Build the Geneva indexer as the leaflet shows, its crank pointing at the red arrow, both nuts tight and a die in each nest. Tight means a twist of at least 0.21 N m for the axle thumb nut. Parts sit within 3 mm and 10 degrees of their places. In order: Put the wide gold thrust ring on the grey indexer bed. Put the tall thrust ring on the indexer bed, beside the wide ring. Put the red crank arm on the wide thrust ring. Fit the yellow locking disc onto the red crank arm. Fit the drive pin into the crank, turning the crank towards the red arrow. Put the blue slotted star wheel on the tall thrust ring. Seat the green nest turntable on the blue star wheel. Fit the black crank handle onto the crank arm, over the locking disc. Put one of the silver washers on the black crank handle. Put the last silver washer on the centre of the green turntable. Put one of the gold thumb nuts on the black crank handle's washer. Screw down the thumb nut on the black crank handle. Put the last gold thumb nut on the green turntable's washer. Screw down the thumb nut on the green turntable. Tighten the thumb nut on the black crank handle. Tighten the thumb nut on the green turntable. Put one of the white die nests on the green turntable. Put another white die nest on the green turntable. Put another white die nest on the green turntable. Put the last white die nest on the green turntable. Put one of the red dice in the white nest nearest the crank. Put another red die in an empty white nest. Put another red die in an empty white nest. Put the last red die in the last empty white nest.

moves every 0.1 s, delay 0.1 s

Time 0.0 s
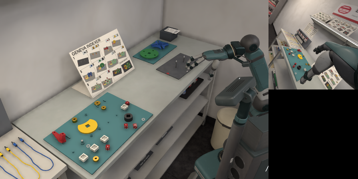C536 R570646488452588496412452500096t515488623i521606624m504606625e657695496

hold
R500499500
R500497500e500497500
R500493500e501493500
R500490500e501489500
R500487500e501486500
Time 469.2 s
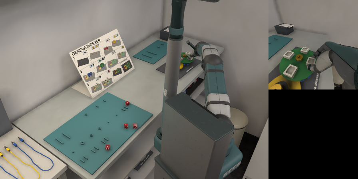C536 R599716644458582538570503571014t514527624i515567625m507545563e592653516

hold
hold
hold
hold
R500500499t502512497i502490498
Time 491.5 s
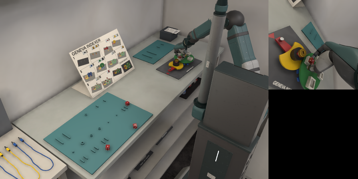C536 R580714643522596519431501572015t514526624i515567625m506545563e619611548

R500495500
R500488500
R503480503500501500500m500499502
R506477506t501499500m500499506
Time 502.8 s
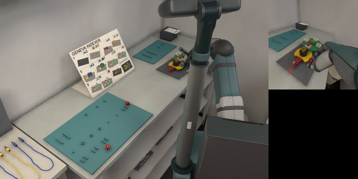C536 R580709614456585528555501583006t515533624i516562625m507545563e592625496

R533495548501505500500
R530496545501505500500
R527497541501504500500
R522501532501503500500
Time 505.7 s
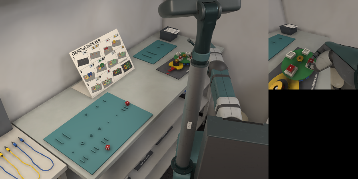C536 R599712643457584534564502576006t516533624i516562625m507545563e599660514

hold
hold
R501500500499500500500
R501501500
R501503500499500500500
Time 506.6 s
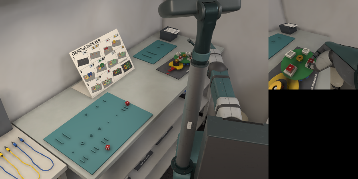C536 R599713643457584533564503576006t516533624i516562625m507545563e599662514

hold
hold
hold
R500497500
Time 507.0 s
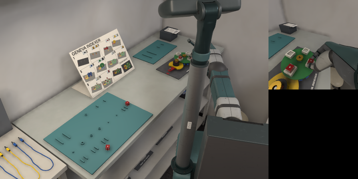C536 R599713643457584533564503576006t515533624i516562625m507545563e599662514

R500495500
hold
hold
hold
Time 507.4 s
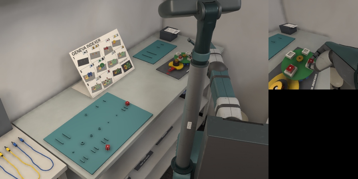C536 R599712643457584533564503576006t514533624i516562625m507545563e599662514

Rt502509498
hold
hold
R493498490500499500500
R485497479500497499500
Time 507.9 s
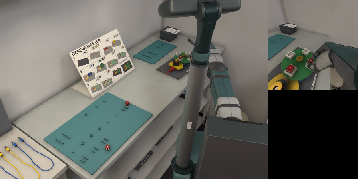C536 R599712643457584533564503576006t515533624i516562625m507545563e599662514

R476495467500496499500
R471496460499495499500
R468496456499495499500
R467496455499495500500
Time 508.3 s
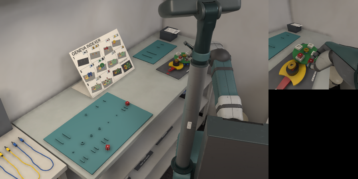C536 R588710629457585531560502580006t515533624i516562625m507545563e596640506

R466496456498494499500
R466496457498493499500
R465496457499493499500
R465496456499493500500
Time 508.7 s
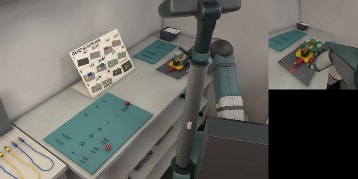C536 R575708610455585526553502585006t515533624i516562625m507545563e591623495

R465496456499493500500
R465496456499493499500
R465496456499492499500
R465496457498492499500
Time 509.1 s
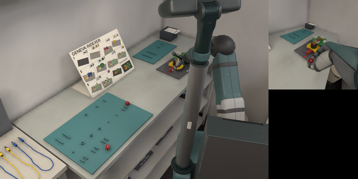C536 R561707591453586522544501590006t515533624i516562625m507545563e587613483

R465496457498492499500
R465496458499492499500
R471496465499493500500
R478497475499494500500
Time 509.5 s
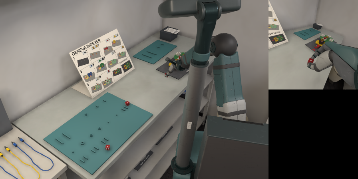C536 R547705574452586516533501594006t515533624i516562625m507545563e584606472

R485499485
R490499491500497500500
R494500495
hold
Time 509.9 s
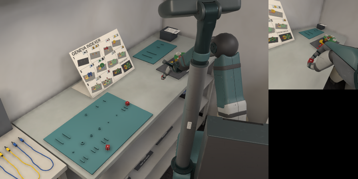C536 R542704568452587513529501596006t515533624i516562625m507545563e582604468

R499500500499500500500
hold
hold
hold
B502500506
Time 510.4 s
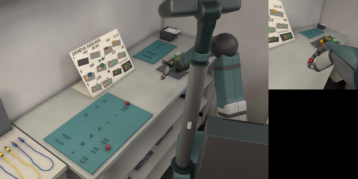C536 R542704567452587513529502596006t515533624i516562625m507545563e582603467

B506500516
B510500529
R499501500 B513500540
B517501550
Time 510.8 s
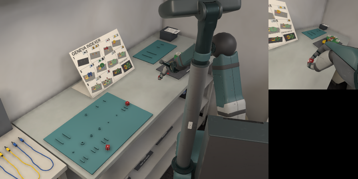C536 R536704567451587510524502597006t515533624i516562625m507545563e581603469

B520501559
B523501566
R500500500 B525502572
B527502578
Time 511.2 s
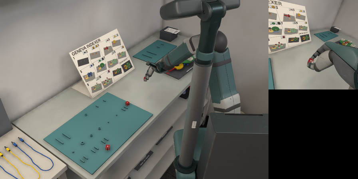C536 R513704564450587502508502600006t515533624i516562625m507545563e573604475

R499500500 B527502579
B527502579
B527502579
B527502576
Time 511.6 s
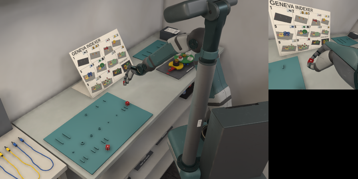C536 R482704553451587490485502599006t515533624i516562625m507545563e561604481

B525502570
B522502564
B519501556
B517501547
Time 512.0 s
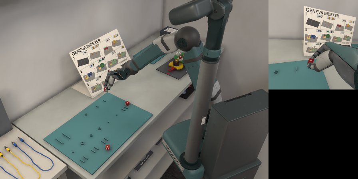C536 R457704538454587480464502593006t515533624i516562625m507545563e550604484

B513501537
R501500501 B509501526
R501499500 B505500513
R501499501
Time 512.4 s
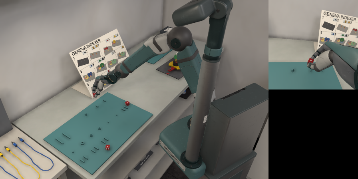C536 R445704528457587475454502589006t515533624i516562625m507545563e543604484

hold
hold
hold
hold
R511500508500502500500
